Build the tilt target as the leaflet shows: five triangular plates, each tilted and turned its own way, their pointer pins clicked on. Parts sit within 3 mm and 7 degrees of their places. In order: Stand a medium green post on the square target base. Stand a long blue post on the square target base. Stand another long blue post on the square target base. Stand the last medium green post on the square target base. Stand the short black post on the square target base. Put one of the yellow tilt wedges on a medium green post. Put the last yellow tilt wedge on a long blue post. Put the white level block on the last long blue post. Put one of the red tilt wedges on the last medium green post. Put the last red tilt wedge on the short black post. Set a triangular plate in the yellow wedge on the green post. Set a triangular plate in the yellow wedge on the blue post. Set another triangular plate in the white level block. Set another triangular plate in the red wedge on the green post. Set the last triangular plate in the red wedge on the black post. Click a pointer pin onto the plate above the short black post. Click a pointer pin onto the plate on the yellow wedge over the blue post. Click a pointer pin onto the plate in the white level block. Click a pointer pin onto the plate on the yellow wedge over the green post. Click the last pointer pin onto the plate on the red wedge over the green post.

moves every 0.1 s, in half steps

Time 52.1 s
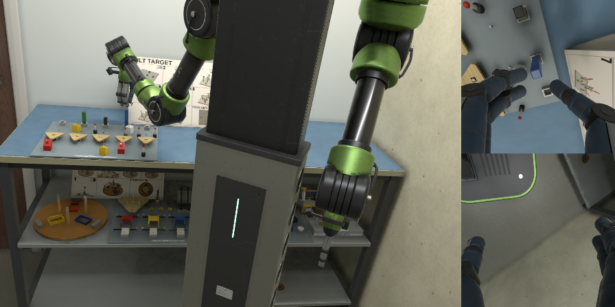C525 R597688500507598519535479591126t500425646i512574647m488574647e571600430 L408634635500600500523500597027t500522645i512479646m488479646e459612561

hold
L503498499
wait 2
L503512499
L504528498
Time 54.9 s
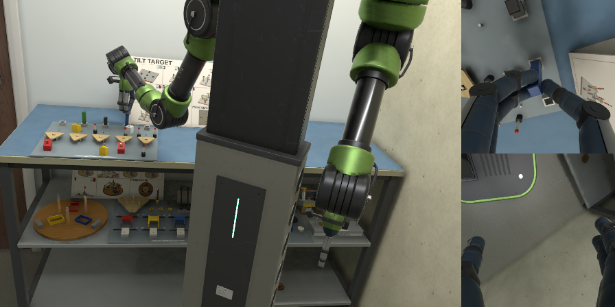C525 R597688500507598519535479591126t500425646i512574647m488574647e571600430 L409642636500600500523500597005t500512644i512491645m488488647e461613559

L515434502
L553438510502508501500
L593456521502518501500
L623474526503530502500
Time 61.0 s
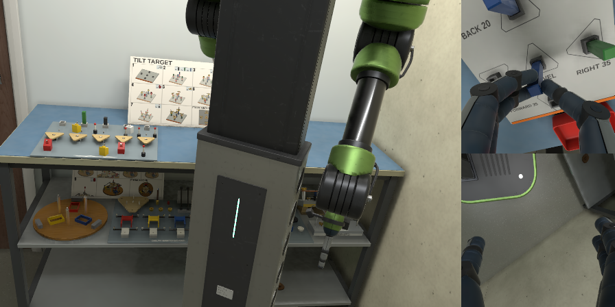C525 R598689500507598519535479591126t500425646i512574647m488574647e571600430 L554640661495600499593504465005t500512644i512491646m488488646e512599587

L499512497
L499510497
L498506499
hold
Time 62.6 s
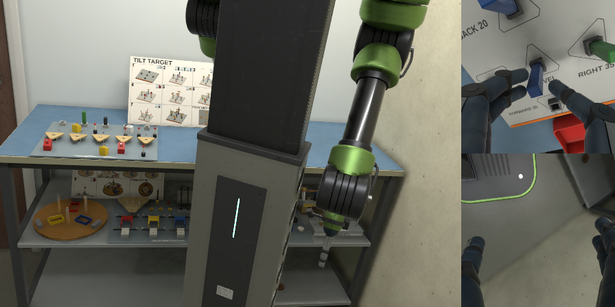C525 R598688500507598519535479591126t500425646i512574647m488574647e571600430 L554643661495600499593504465024t500521645i512481646m488479646e512599587

hold
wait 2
L499484497
L499468497
L499448497504500498500
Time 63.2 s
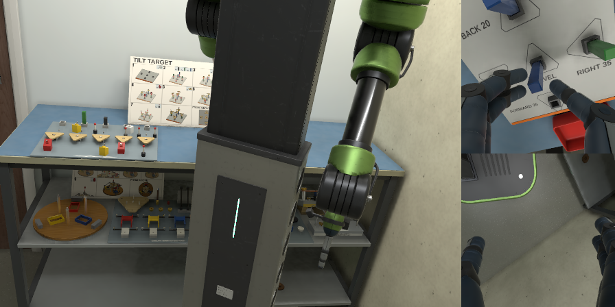C525 R598688500507598519535479591126t500425646i512574647m488574647e571600430 L554640661495600499593504465027t500522646i512479646m488479646e512599587

L493438496508500495500
L477442488521502490500
L460454481530504486500
L442468472539508484500
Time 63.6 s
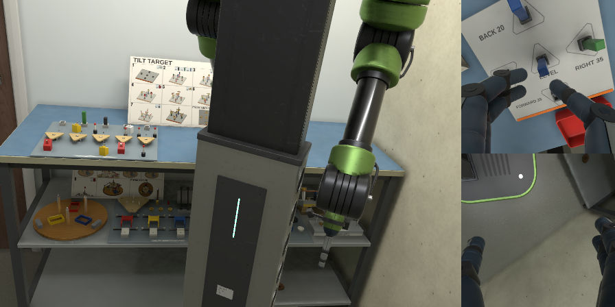C525 R598689500507598519535480591126t500425646i512574647m488574647e571600430 L550630659501599513593503464027t500522646i512479646m488479646e509603583

L431476470542512486500
L422486469542516489500
L422490469542520494500
L423494472540522500500
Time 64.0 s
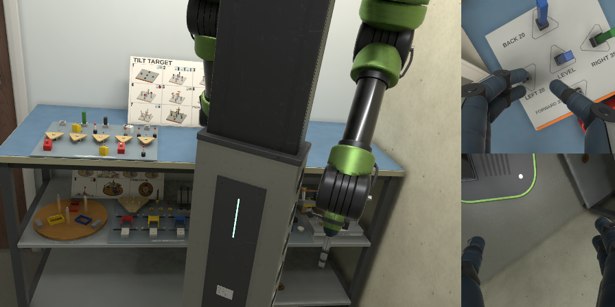C525 R598688500507598519535479591126t500425646i512574647m488574647e571600430 L537627654510592537589508456027t500522646i512479646m488479646e500613569

L423496472539524506500
L422498474538524510500
L420500473538524515500
L419502474536522518500
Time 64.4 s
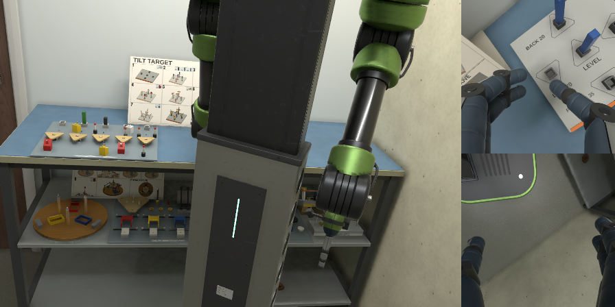C525 R598688500507598519535479591126t500425646i512574647m488574647e571600430 L523627650511582557581525447027t500522646i512479646m488479646e494619555

L419502474535522523500
L418502476533520526500
L418502476531520529500
L417504478529518533500
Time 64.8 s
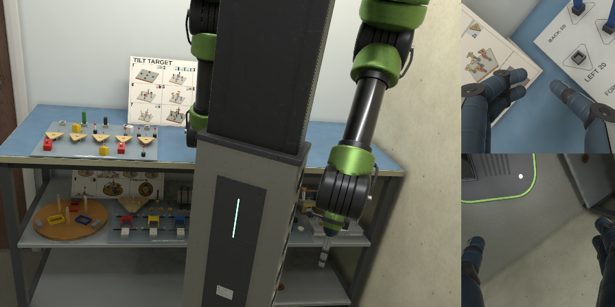C525 R598688500507598519535479591126t500425646i512574647m488574647e571600430 L508627646508570571568548445027t500522646i512479646m488479646e491622543

L417504478527516536500
L416504480523514538500
L416504480521512542500
L415504481517512544500
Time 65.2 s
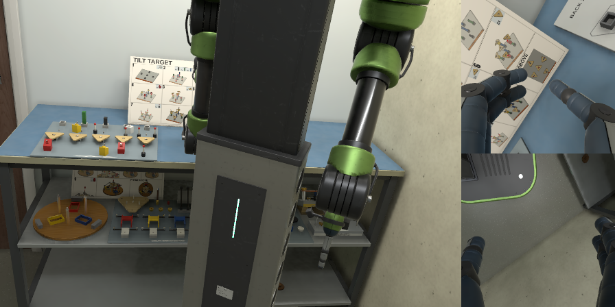C525 R598688500507598519535479591126t500425646i512574647m488574647e571600430 L493628643499560580549570448027t500522646i512479646m488479646e490623534

L416506480513510544500
L415504481509510546500
L415506481506508546500
L414506483500508548500
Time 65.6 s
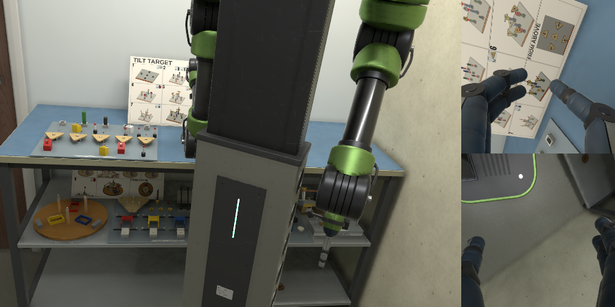C525 R598688499507598519535479591126t500425646i512574647m488574647e571600430 L478629640489554583525583449027t500522646i512479646m488479646e490623527

L414504483496506547500
L414504486492506547500
L414504486490506546500
L414506486486506544500
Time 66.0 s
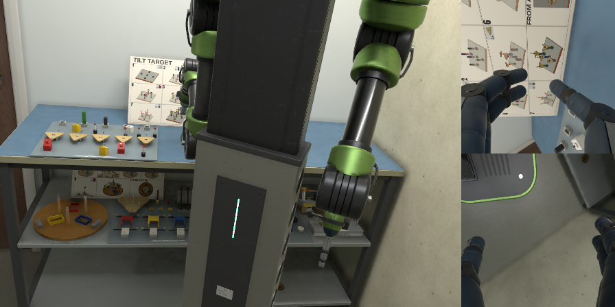C525 R598688499507598519535479591126t500425646i512574647m488574647e571600430 L462630637477554581499583445027t500522646i512479646m488479646e491623526

L414504486482506543500
L414504486478508543500
L413504487474508540500
L413504487472508537500
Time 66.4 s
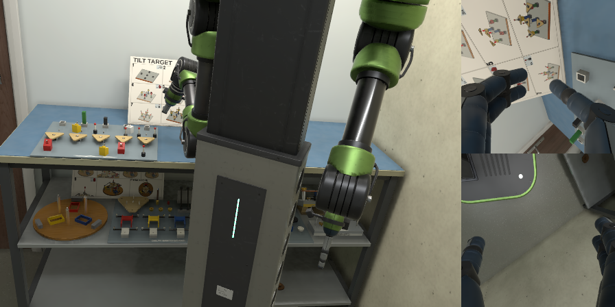C525 R598688499507598519535479591126t500425646i512574647m488574647e571600430 L447631634468557575476572435027t500522646i512479646m488479646e490623529

L412504489469508534500
L412504489466510531500
L414504490466512528500
L414504490463514524500
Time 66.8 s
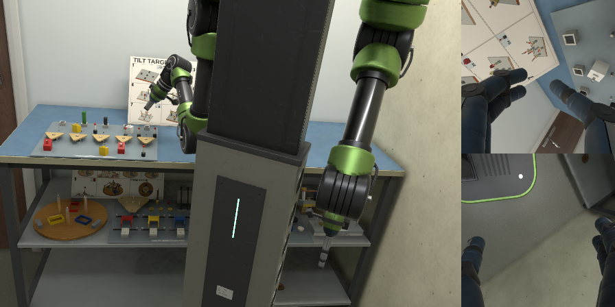C525 R598688500507598519535479591126t500425646i512574647m488574647e571600430 L431632632462566565459551424027t500522646i512479646m488479646e488623535

L414504490460516522500
L413504492459518519500
L413504492460518515500
L413504492460520510500
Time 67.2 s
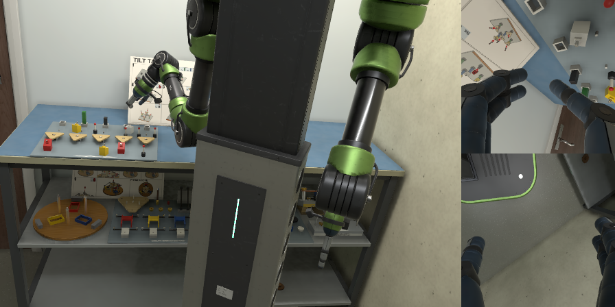C525 R598688500507598519535479591126t500425646i512574647m488574647e571600430 L417633630461575554448530420027t500522646i512479646m488479646e482622544

L413504492460522507500
L412502493459524505500
L413502495461524501500
L413502495461524499500
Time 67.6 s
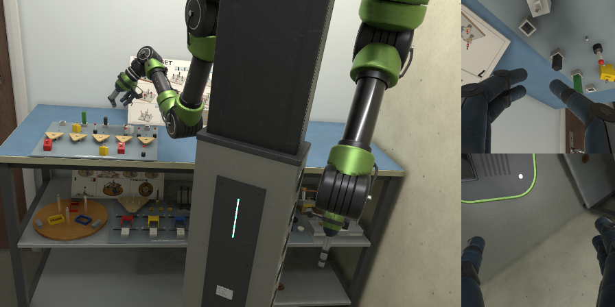C525 R597688500507598519535479591126t500425646i512574647m488574647e571600430 L400634629467587537434507425027t500522646i512479646m488479646e474618553

L415504496463526495500
L413504495463528491500
L412504496465526487500
L410504497466524483500
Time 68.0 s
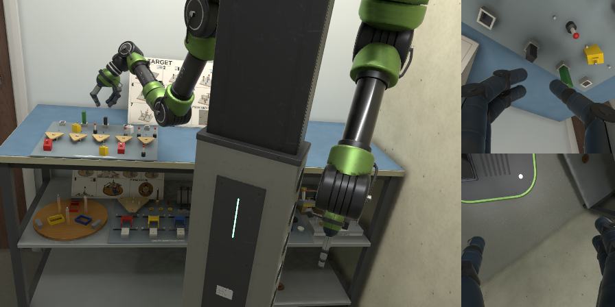C525 R597688500507598519535479591126t500425646i512574647m488574647e571600430 L385636628478595521423496436027t500522646i512479646m488479646e463612562

L408506499466522478500
L413506499470518476500
L420508499476512475500
L439508499481508478500
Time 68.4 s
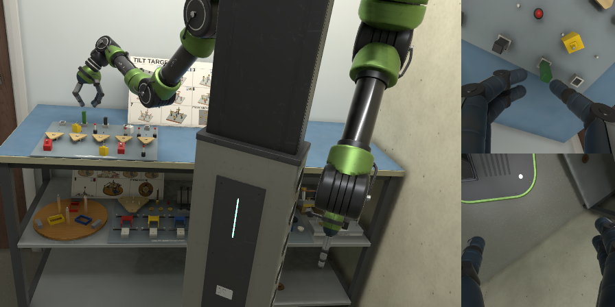C525 R597688500507598519535479591126t500425646i512574647m488574647e571600430 L371638628492599507417497445027t500522646i512479646m488479646e448601572

L460508500485504483500
L481506500
hold
hold
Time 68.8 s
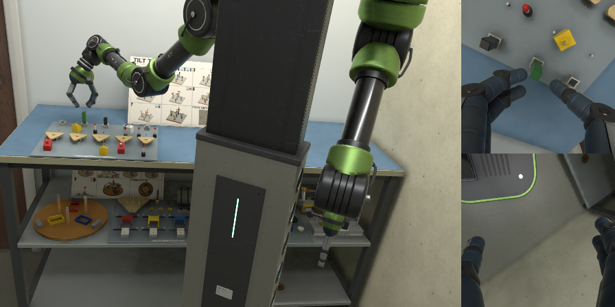C525 R597688500507598519535479591126t500425646i512574647m488574647e571600430 L366639627500600500416500446027t500522646i512479646m488479646e442593577

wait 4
L503498499
hold
hold
hold
L501512498
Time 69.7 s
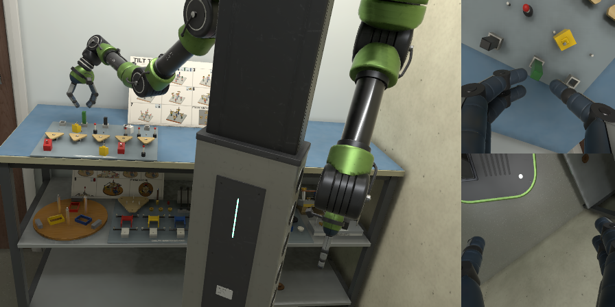C525 R597688500507598519535479591126t500425646i512574647m488574647e571600430 L366639628500600500416500446027t500522646i512479646m488479646e442594576

L500528500
L500542500
L500546500
L501538498
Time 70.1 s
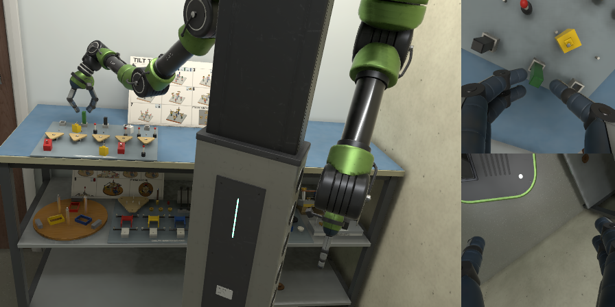C525 R597688500507598519535479591126t500425646i512574647m488574647e571600430 L366646628500600500416500446027t500522646i512479646m488479646e442594576

L502524497
L501510498
hold
hold
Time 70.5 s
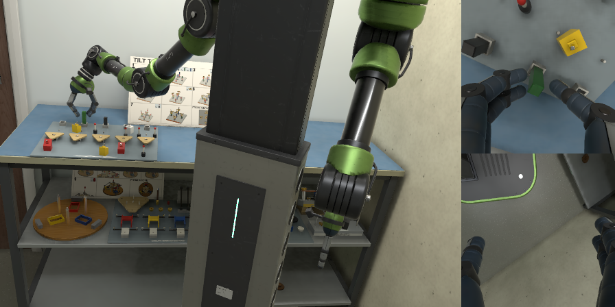C525 R597688500507598519535479591126t500425646i512574647m488574647e571600430 L366649628500600500416500446027t500522646i512479646m488479646e442594576

Lt500495500i500503500m500504500
Lt500489500i500511500m500511500
Lt500496499i500502500m500502500
Lt500497500i500501500m500502500
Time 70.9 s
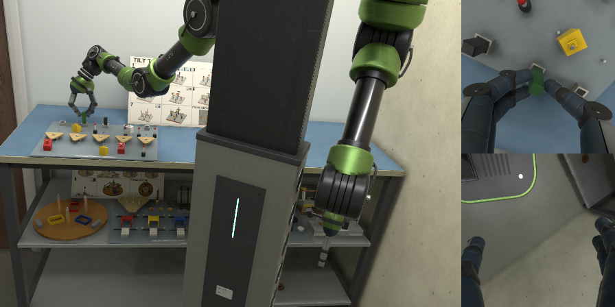C525 R597688500507598519535479591126t500425646i512574647m488574647e571600430 L366649628500600500416500446014t500515645i512484646m488484647e442594576

Lt500496500i500504500m500505500
Li500504500m500505500
Lm500505500
Li500501500m500501500
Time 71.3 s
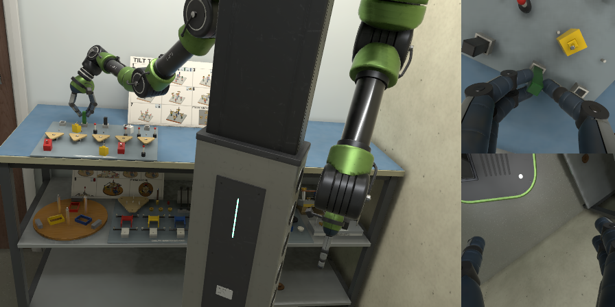C525 R597688500507598519535479591126t500425646i512574647m488574647e571600430 L366649628500600500416500446008t500513646i512486647m488488647e442594576

Lt500496498i500503499m500502499
Lt500492496i500506498m500505498
hold
Li500507497m500505498
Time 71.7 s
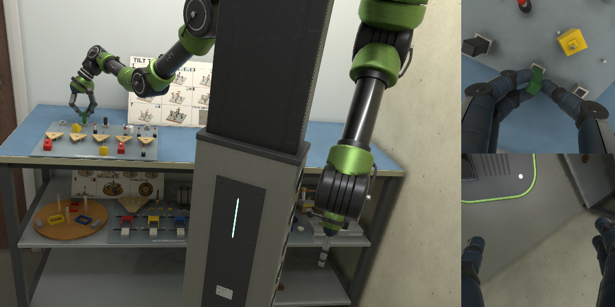C525 R597688500507598519535479591126t500425646i512574647m488574647e571600430 L366649628500600500416500446005t500510644i512486647m488490646e442594576

Lt500493497i500508496
Li500509496m500504498
Li500509497
hold
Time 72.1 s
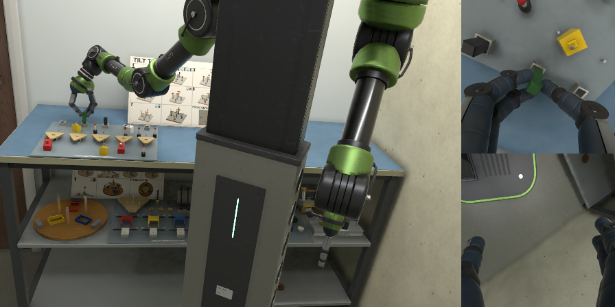C525 R597688500507598519535479591126t500425646i512574647m488574647e571600430 L366649628500600500416500446004t500510644i512486646m488491645e442594576

L501496498m500503499
L501486498
L501472498
L503450499
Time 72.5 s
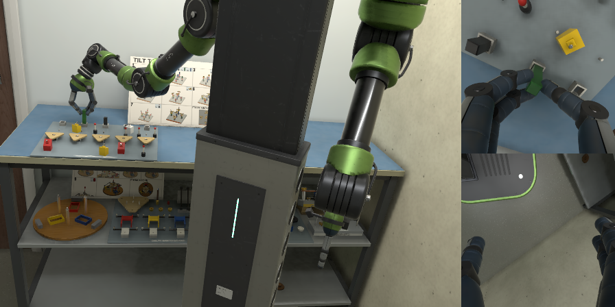C525 R597688500507598519535479591126t500425646i512574647m488574647e571600430 L366646628500600500416500446004t500510644i512486646m488491645e442594576

L508432498500502500500
L538424500
L573426504497506501500
L606444508496512500500
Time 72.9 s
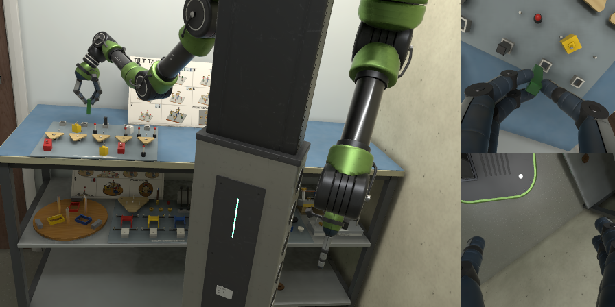C525 R597688500508598519535479591126t500425646i512574647m488574647e571600430 L373634628499600500414499448004t500510644i512486646m488491645e445596576

L623462512494522501500
L631478515494530501500
L634486517496536500500
L634492517496538500500
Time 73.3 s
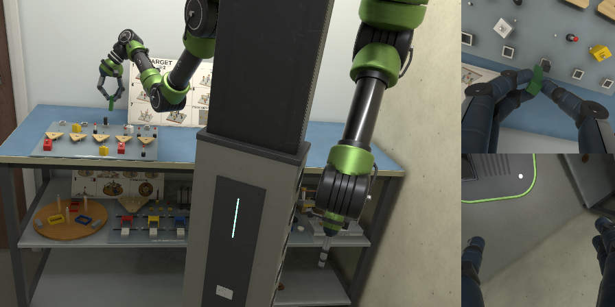C525 R598688500508598519535479591126t500425646i512574647m488574647e571600430 L395630632498600497407497465004t500510644i512486646m488491645e457605574

L632494516496540500500
L631496517497540501500i500510496m500502499
L633498518497540501500
L632500520497540501500
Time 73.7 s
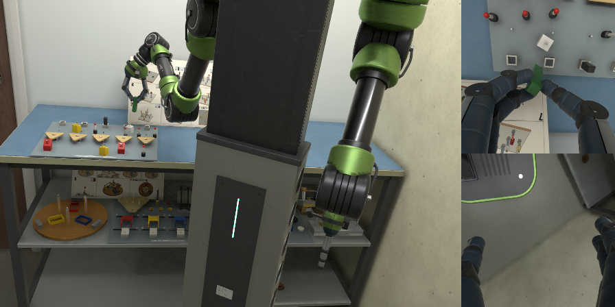C525 R598688500508598519535479591126t500425646i512574647m488574647e571600430 L419630635496600496401496488004t500510644i512486646m488491645e470611570

L632500520498540499500
L632500520498538499500
L632502520498538499500
L631502522498540499500
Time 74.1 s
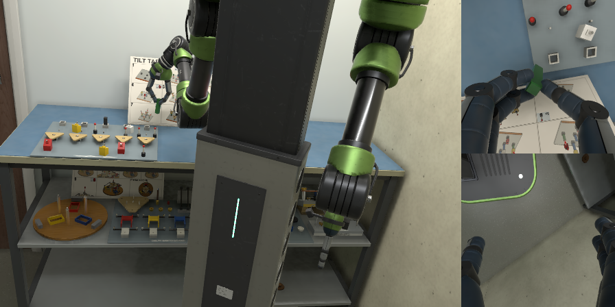C525 R598688500507598519535479591126t500425646i512574647m488574647e571600430 L442630640495600495401495512004t500510644i512486646m488491645e480615566

L629502521498540499500
L629504521499540497500
L631504522499540497500
L630504523501540498500
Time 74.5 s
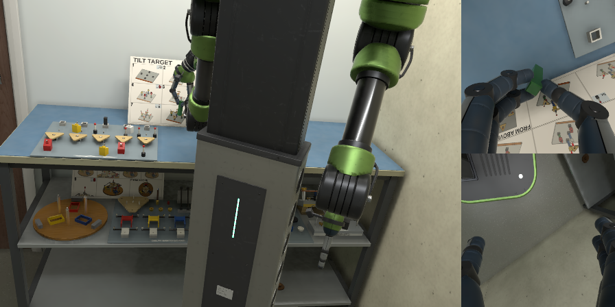C525 R598688500507598519535479591126t500425646i512574647m488574647e571600430 L464631644494600496407496536004t500510644i512486646m488491645e487616564

L630504523501538498500
L629506525502538497500
L629506525500540496500
L629506525500540496500
